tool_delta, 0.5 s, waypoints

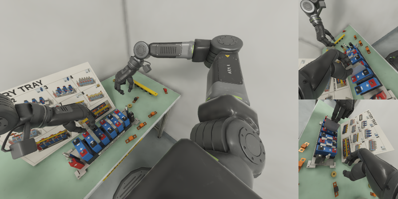R -111 379 400, 0 100 0, -93 0 -37, 22, tips 15 28 125, 23 65 126, 6 65 125, -10 40 66, -21 39 59. L -223 369 177, 0 100 1, -66 1 -75, 7, tips 15 -36 124, 24 -58 125, 6 -58 125, -10 -43 56, -22 -41 51. Base. Head -42 45. Camera 531, 3 74 67, 100 -4 0

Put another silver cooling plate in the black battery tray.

R500500500500500500499t500500500i500500500m500500500r500500500l500500500 L497499514500506500493t501481493i498510496m499509496r500500500l501501501 B500500500 E501500
